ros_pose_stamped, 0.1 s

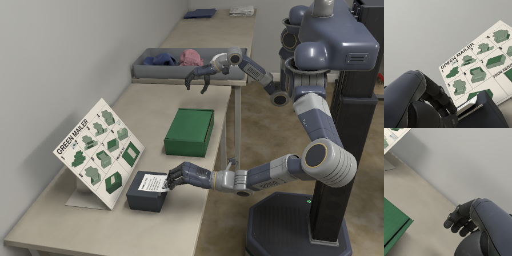R 516 -172 151, 37 4 -93, 92 13 37, 52, tips 15 13 124, 21 80 126, 4 81 125, -13 81 121, -28 83 109. L 481 381 95, 81 1 -59, -59 -1 -81, 0, tips 16 -40 124, 21 -53 125, 4 -53 125, -12 -50 122, -28 -51 109. Base. Camera 204 1098 812, 22 -80 -56, -97 -21 -8
right_pose: {position: {x: 0.5157, y: -0.1718, z: 0.1508}, orientation: {x: 0.647, y: 0.739, z: 0.139, w: 0.128}}
right_gripper: {position: 0.0520}
right_thumb: {thumb_x: 0.0150, thumb_y: 0.0133, thumb_z: 0.1245}
right_index: {index_x: 0.0208, index_y: 0.0801, index_z: 0.1255}
right_middle: {middle_x: 0.0040, middle_y: 0.0806, middle_z: 0.1250}
right_ring: {ring_x: -0.0129, ring_y: 0.0814, ring_z: 0.1214}
right_little: {little_x: -0.0277, little_y: 0.0832, little_z: 0.1092}
left_pose: {position: {x: 0.4815, y: 0.3811, z: 0.0946}, orientation: {x: -0.635, y: 0.625, z: -0.321, w: 0.321}}
left_gripper: {position: 0.0000}
left_thumb: {thumb_x: 0.0155, thumb_y: -0.0404, thumb_z: 0.1236}
left_index: {index_x: 0.0205, index_y: -0.0529, index_z: 0.1248}
left_middle: {middle_x: 0.0038, middle_y: -0.0530, middle_z: 0.1246}
left_ring: {ring_x: -0.0124, ring_y: -0.0502, ring_z: 0.1218}
left_little: {little_x: -0.0277, little_y: -0.0506, little_z: 0.1094}
base: {forward: 0.0000, left: 0.0000, turn_left: 0.000}

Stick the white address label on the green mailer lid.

right_pose: {position: {x: 0.5139, y: -0.1720, z: 0.1518}, orientation: {x: 0.647, y: 0.739, z: 0.139, w: 0.129}}
right_thumb: {thumb_x: 0.0149, thumb_y: 0.0137, thumb_z: 0.1243}
right_index: {index_x: 0.0207, index_y: 0.0798, index_z: 0.1256}
right_middle: {middle_x: 0.0040, middle_y: 0.0807, middle_z: 0.1250}
right_ring: {ring_x: -0.0129, ring_y: 0.0812, ring_z: 0.1214}
right_little: {little_x: -0.0278, little_y: 0.0831, little_z: 0.1092}
left_pose: {position: {x: 0.4631, y: 0.3826, z: 0.1232}, orientation: {x: -0.635, y: 0.625, z: -0.322, w: 0.321}}
left_thumb: {thumb_x: 0.0162, thumb_y: -0.0481, thumb_z: 0.1210}
left_index: {index_x: 0.0205, index_y: -0.0469, index_z: 0.1228}
left_middle: {middle_x: 0.0039, middle_y: -0.0515, middle_z: 0.1238}
left_ring: {ring_x: -0.0125, ring_y: -0.0475, ring_z: 0.1207}
left_little: {little_x: -0.0277, little_y: -0.0504, little_z: 0.1094}
